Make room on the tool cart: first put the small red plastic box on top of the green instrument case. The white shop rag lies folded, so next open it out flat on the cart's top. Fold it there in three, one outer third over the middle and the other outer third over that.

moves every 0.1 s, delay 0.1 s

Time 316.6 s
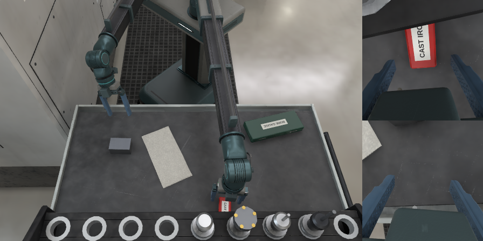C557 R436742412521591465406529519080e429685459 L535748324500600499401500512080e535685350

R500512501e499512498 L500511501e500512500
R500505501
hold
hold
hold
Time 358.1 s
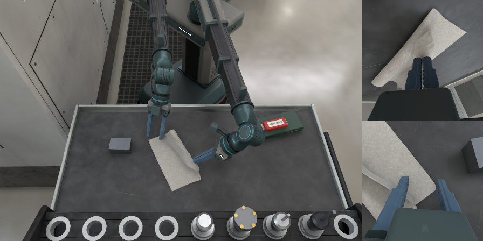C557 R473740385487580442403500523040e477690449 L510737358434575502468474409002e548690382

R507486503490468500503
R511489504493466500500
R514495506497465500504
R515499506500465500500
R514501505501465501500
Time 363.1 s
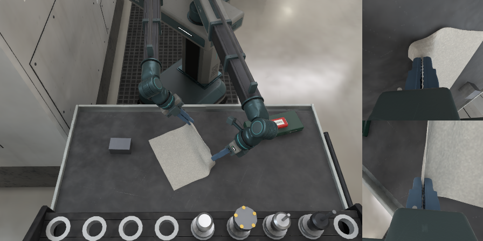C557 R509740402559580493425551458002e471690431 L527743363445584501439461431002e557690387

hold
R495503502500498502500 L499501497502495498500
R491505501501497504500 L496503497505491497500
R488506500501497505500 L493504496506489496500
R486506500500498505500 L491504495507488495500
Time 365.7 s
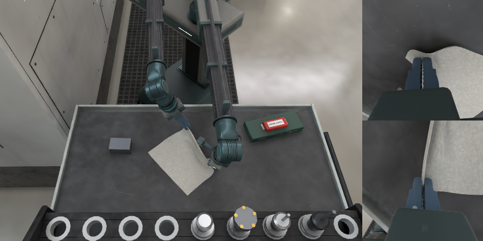C557 R507746400546589492419538455002e476690430 L526749362493595532450524417002e529690368

R511497505500500498500 L510499505499510487500
R512497506500499498500 L511498505499509488500
R513497506499499498500 L510497506498509488500
R514497507499500498500 L510495506498510488500
R514496507500500497500 L509493506501511489500
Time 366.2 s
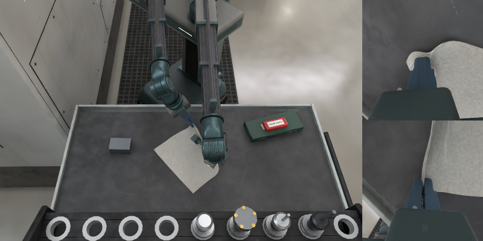C557 R514744402550586492421541454002e480690433 L532749365521594528442535426000e519690373

R508497505 L505494503501507493500
R502499502
L500499501500500500500
hold
hold
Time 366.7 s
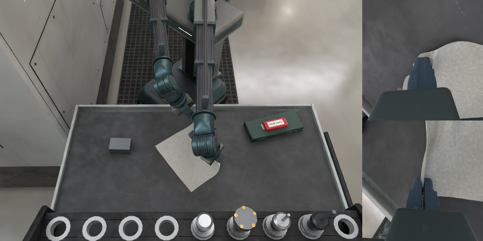C557 R517744403551585492422543455002e481690434 L534747365531591527440541432000e516690374

hold
L499503504502500508500
L498505507504500517500
L499504509505500524500
L498501509505500527500
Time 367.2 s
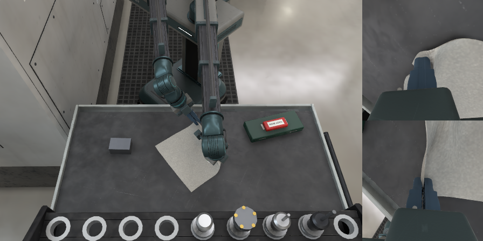C557 R517744403552585492422543455002e481690434 L533749368510594533432530434000e527690373

L498498508501500523500
L498499507497500517500
L499502505492500507500
L500506502490500499500
L500505501491500495500
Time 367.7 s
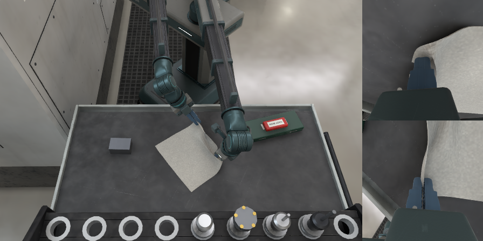C557 R517744403551585492422543455002e481690434 L532750370488596526426508433000e538690379

L500504501493500496500
L500502501495500498500
hold
hold
hold
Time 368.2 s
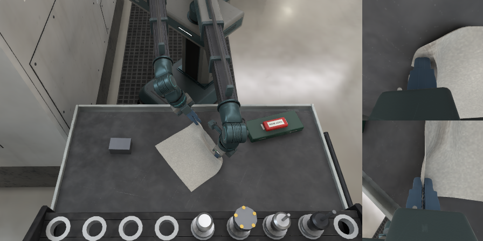C557 R517743403551585492422543454002e481690434 L532751370491598518426506433000e537690384

hold
R501503502500497502500 L508500504500511500500
R502505503500495505500 L516500508500524501500
R503507504500494506500 L522500508500531501500
R503507506500493507500 L525500506500534502500
R502507507499493507500 L524500503500534502500
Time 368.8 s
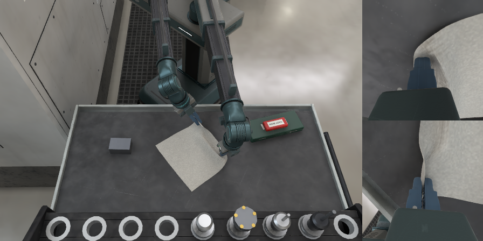C557 R518746405544590497423536448002e486690432 L541751372496598520405503469000e541690385

R502506508499494506500 L522500500500533501500
R501504508499495504500 L519500499500529501500
R500503506500497503500 L516500500501523501500
R500502504 L509500500501513500500
L504500500
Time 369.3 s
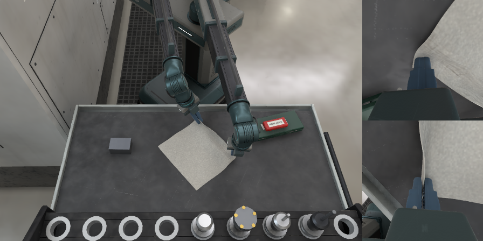C557 R519748408538593499425530442002e491690433 L549751372502598521401499515000e545690384

R499500502500499500500 L502497500505501498500
L502494500509501497520
L497494501508501495500
L494494505505501492540
L492496506502501494500
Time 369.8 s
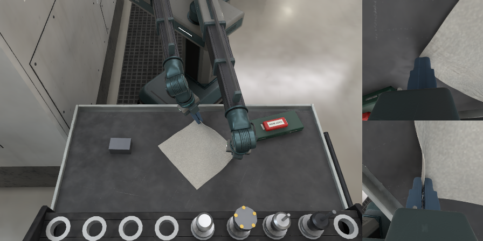C557 R519748408538593499425530441002e490690434 L548749372511594532402506517000e540690378

L493498505
L497499504
L499499502
hold
hold
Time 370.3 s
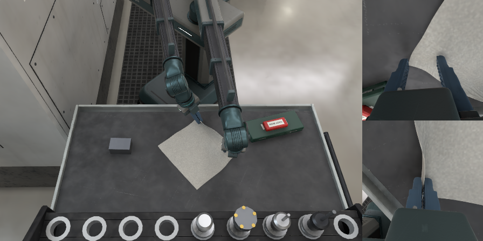C557 R519748408538592499425530441002e490690434 L547749374513594532402507518040e537690379

hold
hold
L497498505495493486504
L493494510490484474500
L488491516491476477500
L487493519495470486500
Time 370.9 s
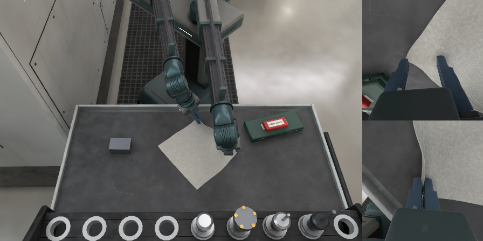C557 R519748408538592499425530441002e490690434 L544748377530592527405531500044e525690386

L486498522498467495500
L484501524500467503500
L484504524500471514500
L483505523498477521500
L485504520493485522500
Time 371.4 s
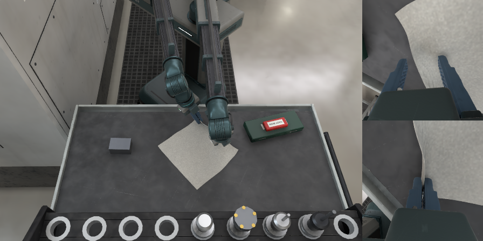C557 R519748408538592499425530441002e490690434 L536748388506592538419527447044e534690392

L488503515489493519500
L492502510490497511500
L495501506493499504500
L497501503
hold
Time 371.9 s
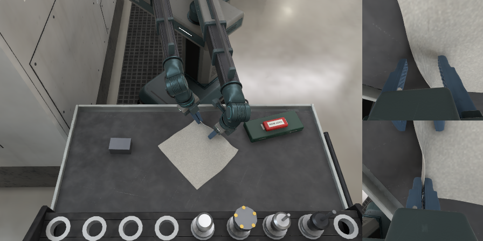C557 R519748408538592499425530441002e490690434 L531750395481595524422500437044e541690405

hold
hold
hold
L499499499500500500478
L497499497500500500465
L497500496500500499500
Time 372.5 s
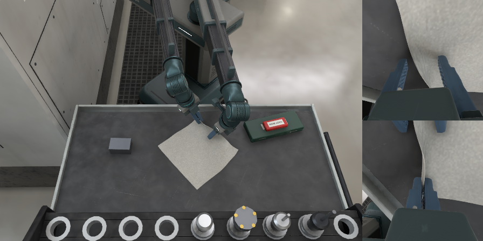C557 R519748408538593499425530441002e490690434 L531750394481595524422500437044e540690404

L498500496501500498500
L500499496502501497500
L502499495503501496500
L504500494503501493500
L506500492503502491500
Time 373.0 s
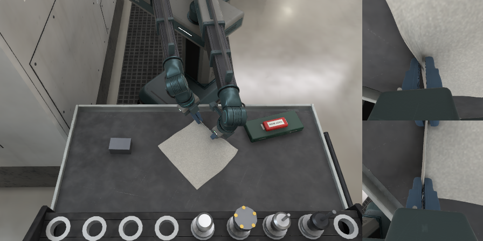C557 R519748408538593499425530441002e490690434 L531750390489595528422509438008e537690398

L509500490502502488500
L511499488501502485500
L512499487498502484500
L512499486495503484500
L512499486492503487500
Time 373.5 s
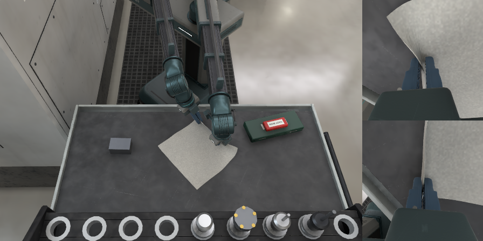C557 R519748408538593499425530441002e490690434 L537750383516595526424529441008e527690392

L513499486491502490500
L513499487491502492500
L511499488491502494500
L509499491492501496500
L506499494493501498500
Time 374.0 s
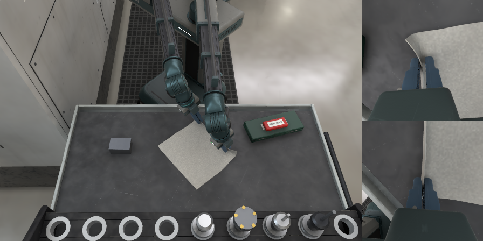C557 R519748408538592499425530441002e490690434 L543750376529595510426529439008e525690395

L503499498
hold
hold
L500499501
L500499501500500500492
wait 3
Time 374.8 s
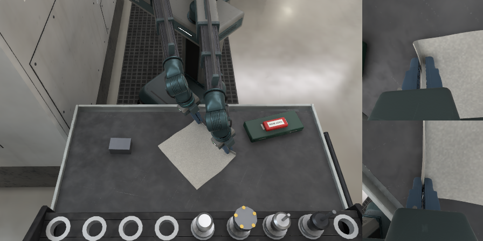C557 R519748408538592499425530441002e490690434 L544750375530595507426528439003e526690396

hold
R498496500503499496500 L500495500503499495500
R496490498508497490500 L500489500509499489500
R494486495509496488500 L497485498511499487500
R492486494508496488500 L495484496510499488500
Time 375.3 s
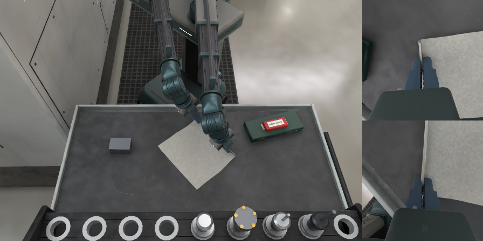C557 R517745407546588507430542442002e483690427 L544747374540591515430540441002e519690389

R490487494507496491500 L492486494508499490500
R489491492505497494500 L489490492505499493500
R488495491503498497500 L488494491
R488498492500499499500 L488498492
R489503493498500502500 L489503492498500502500
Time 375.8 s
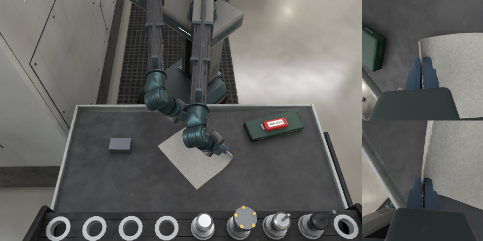C557 R512741402556581518439555443002e474690416 L539742370551582524438555444002e509690380

R490507493496501505500 L490506493496500505500
R492509494494501507500 L492509495494501507500
R495511497493501509500 L495511497493501509500
R497511499492501509500 L497510498492501509500
R499510500492501509500 L498509499492501509500
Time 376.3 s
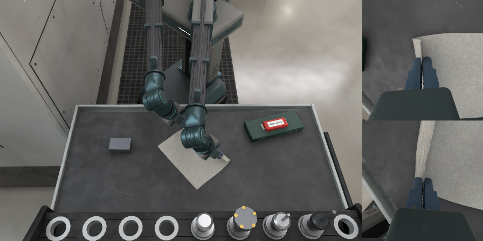C557 R507745399547588509432542439002e477690419 L534746366541590516431542441002e512690383

R499506501495501507500 L499506501495501507500
L500502501498500503500
hold
R500500501
R500500501499500500514 L500499501500500500514
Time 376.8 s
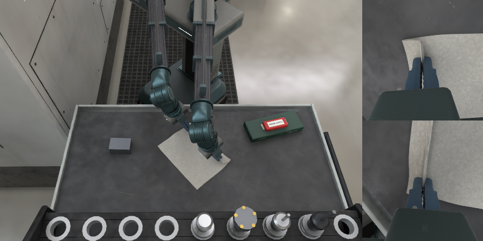C557 R507748399540592503429533438002e479690422 L534749366534593510428533439002e514690385

R498500500495501500500 L498500500495501499500
R496500498488502501532 L496500498487503499532
R493500496485503503500 L494499496482504501500
R492500495485503506540 L492499495479503504532
R492502494487503508528 L491499494480503508500
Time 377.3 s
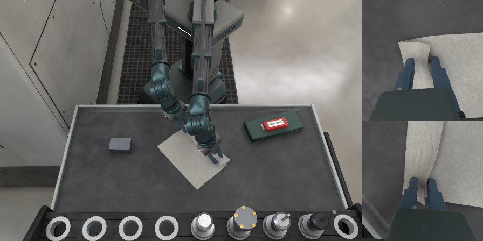C557 R505748397536592486426520436027e480690432 L532749364533594490425520436037e514690398

R492502494490503510500 L491499494483504512505
R489501491492504509500 L489498492486504515500
R485499489493505506496 L486495490486504517508
R482496487493511503500 L483493488488505523500
R481494485492519501492 L481490488491506530512
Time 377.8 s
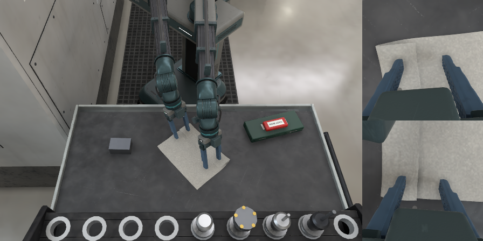C557 R498748391521593468419498441048e482690437 L525748359505592461422480441058e524690409

R480494485493525500500 L480489487498508533500
R479495484495529498500 L480488486508510533510
R480499484500529498500 L480490487518511529500
R482503486504528498500 L481490489525511524500
R485506489507524498500 L483492491530510515500
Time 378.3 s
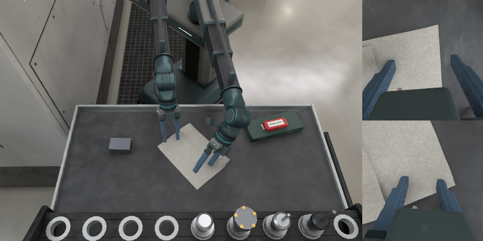C557 R487746383502590457401496487040e482690434 L514742352449583478436446445080e544690387

R488508492509518498500 L488495494532510506500
R492506495508512498500 L491497496530510498500
R496503498505506499500 L494498498526509493500
R499501501503502499500 L496497500516506493500
L499498501506502497500
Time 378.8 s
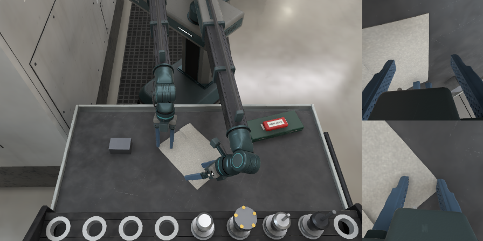C557 R483750379496595469401500512040e482690424 L508740349448580531427478435080e539690354

hold
hold
hold
hold
R500502500503499500500
R501504500507497499500
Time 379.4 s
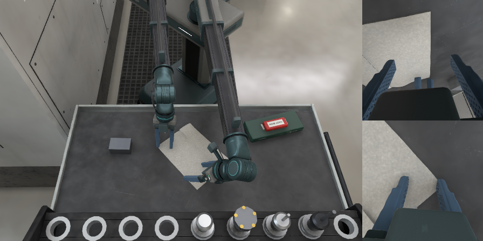C557 R483750379496596472401500512040e482690422 L508740349450580534427481435080e539690353

R501504500508498499500
R500503501507500500500
R500501501505500500500
R500502501503500500500
R500501501502500500500
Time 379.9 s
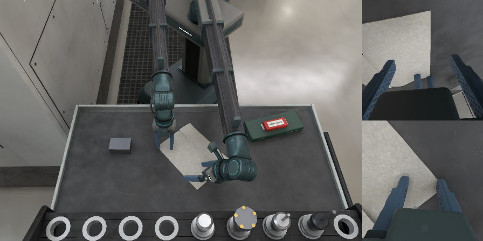C557 R483751379498598482401500510040e481690415 L508740349450580534427481435080e539690353

hold
hold
R500501501499500501490
R500500501498499501490
R501500501499499500490
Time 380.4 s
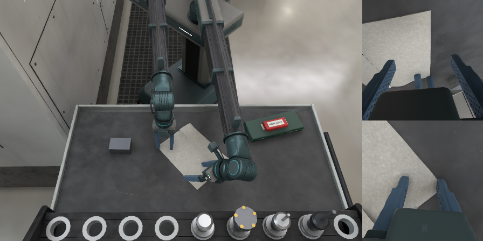C557 R483751379498598481400500510034e481690416 L509740349450580534427481435080e539690353

R501500500500500500490
R502500500500501501490
R502500500500500501490
R502501500500500500490
R501501500500500500492
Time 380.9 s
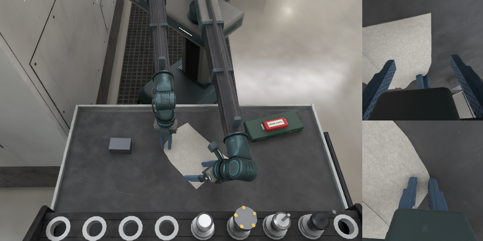C557 R484751379498598481400500510012e482690416 L509740349450580534427481435080e539690353

R502500500500500500494
R503500500
R503501500
R504501500
hold
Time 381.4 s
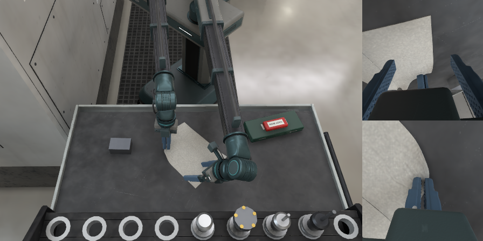C557 R485751379498598481400500510004e483690415 L508740349450580534427481435080e539690353

hold
hold
R503498500494500500500
R503495500489500500500
R502492501488500499495
R500491501489500499500
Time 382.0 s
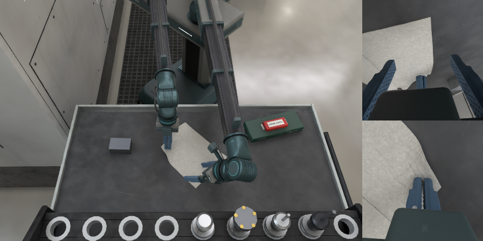C557 R486750378498596472400501510002e484690423 L509740349450580534427481435080e539690353

R500494501493500499500
hold
hold
hold
hold
R497500502501499501540
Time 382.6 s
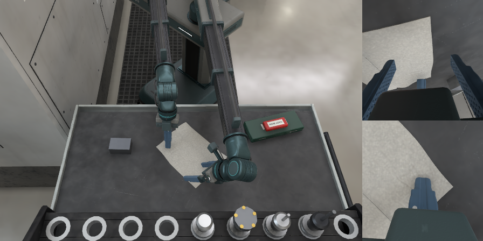C557 R486749378499593464401503510000e483690426 L508740349450580534427481435080e539690353

R494502502503498501540
R494502502503497501540
R495501501503498501540
R498502501504499501540
R499504501506499500500
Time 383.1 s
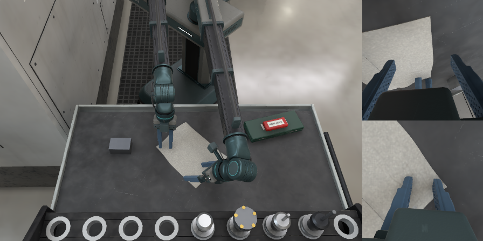C557 R483750378498595470400500506043e481690423 L508740349450580534427481435080e539690353

R500504501507500500500
R500503501506500500500
R501501502504500500500
R500500502502500500491
R500500501501500500500
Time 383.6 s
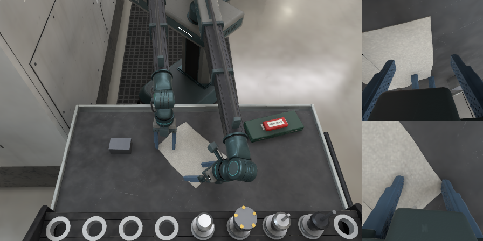C557 R483751379499598479400500506054e481690417 L508740349450580534427481435080e539690353

R500500501501500500490
R501500501500500500500
R502500501500500500490
R504500501500500500490
R504500500500500500490
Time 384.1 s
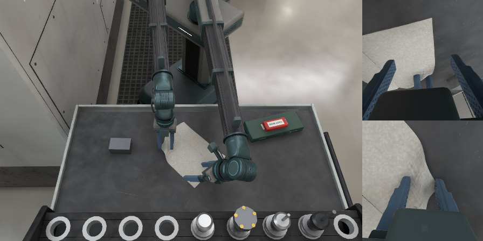C557 R484751379499598479400500506034e481690417 L508740349450580534427481435080e539690353

R504500500
R503500501500500500490
R504500501
R503500500499500500493
R504500500
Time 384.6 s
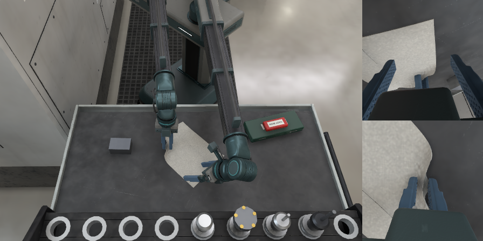C557 R486751378499598479400500506007e483690417 L508740349450580534427481435080e539690353

R504500501500500500495
R504500501
R504500500
R504500500
R504500500
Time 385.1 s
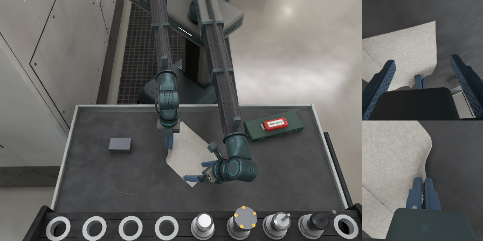C557 R487751378499598479400500506002e485690416 L508740349450580534427481435080e539690353

hold
hold
hold
R504496501491500497500 L498504502501499495500
R507490501484499495500 L495509504501498491500
R508486502482496492500 L494509505501498489500
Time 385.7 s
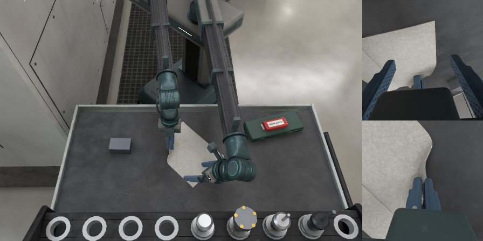C557 R489750378501596471400503506002e484690424 L508742349453582534426485434080e535690354

R511484502484492490500 L495508505501497488500
R513485503487484490500 L496507504501497490500
R514486505489476492500 L497505503501498492500
R513488508489468498500 L499502502500499495500
R512490511487462506500
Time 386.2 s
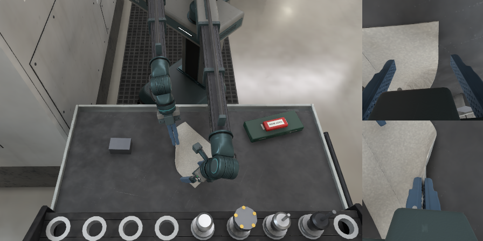C557 R496743380527584453405516474002e475690435 L506746351467588533428500431080e526690356

R510494514485459513500
R507497514484461516500
R504499509490476511500 L499499501
hold
R500500501499499501500
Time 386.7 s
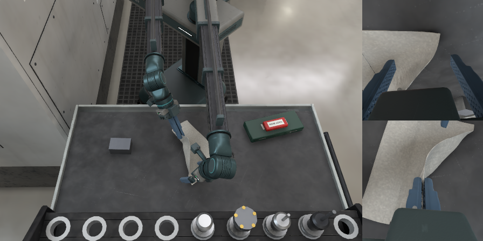C557 R500741385538581455436488424002e474690439 L505746351468589533428500431080e526690356

hold
hold
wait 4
L499501503496512501480
L498503505492524502460
L497505506491528502500
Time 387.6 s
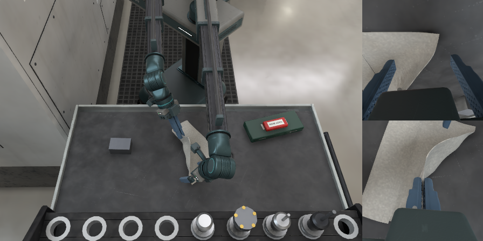C557 R500741385538581454436487424002e474690439 L505746352471590533420496440080e523690356

L498505505491527501460
L498504504492522500500
L498503503493516499460
L500501503496509499460
L501500502499503499460
